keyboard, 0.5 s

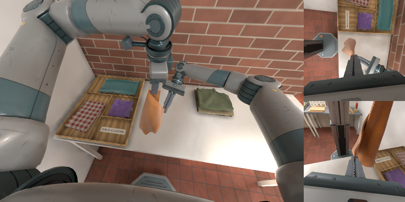R 73 522 362, -39 61 -68, -87 0 50, 3. L 11 320 325, -4 99 17, -3 -17 99, 3. Base. Head 8 50. Camera 1577, 0 77 64, 100 0 0

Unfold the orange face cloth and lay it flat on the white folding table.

R> d13 r14 w7 i2 e6 l2 z3 L> a6 w10 k1 q15 l4 x3
